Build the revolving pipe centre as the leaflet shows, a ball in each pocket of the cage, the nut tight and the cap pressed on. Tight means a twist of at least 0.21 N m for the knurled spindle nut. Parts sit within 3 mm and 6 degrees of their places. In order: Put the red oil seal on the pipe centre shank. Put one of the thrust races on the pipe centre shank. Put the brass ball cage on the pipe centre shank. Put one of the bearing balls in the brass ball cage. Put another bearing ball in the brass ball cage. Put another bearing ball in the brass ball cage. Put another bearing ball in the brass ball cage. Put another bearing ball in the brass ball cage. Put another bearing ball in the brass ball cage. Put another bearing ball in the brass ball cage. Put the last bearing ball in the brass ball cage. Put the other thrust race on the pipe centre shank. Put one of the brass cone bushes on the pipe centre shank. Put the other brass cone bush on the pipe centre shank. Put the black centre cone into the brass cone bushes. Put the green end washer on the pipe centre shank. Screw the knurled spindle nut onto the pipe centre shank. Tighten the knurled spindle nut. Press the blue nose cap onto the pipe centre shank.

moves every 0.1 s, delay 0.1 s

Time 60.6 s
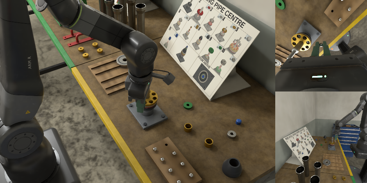C544 R497677415499600499474499404012e439549392

R486500521
R490499522
R495499523
R499500523
R507501520
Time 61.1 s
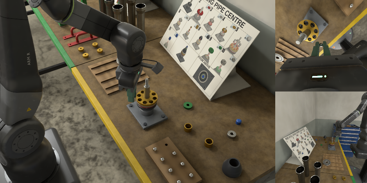C544 R491677426499600499474499404012e437549395

R513502516
R512505509
R508507503
R504505500
hold
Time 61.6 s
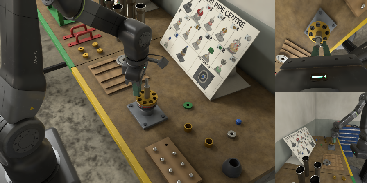C544 R496679433499600500474499404012e443552402

hold
hold
R499500500
R500501501
R502503502
R502503501
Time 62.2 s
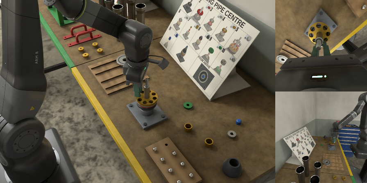C544 R496680434499600500474499404012e443553403

R500502500
R499501499
R500501499
hold
hold
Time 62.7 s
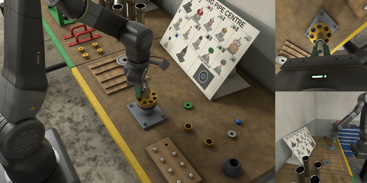C544 R497681434499600500474499404012e444553403

R499500500
hold
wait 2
R499499499500500500514
R499499499500500500506
hold
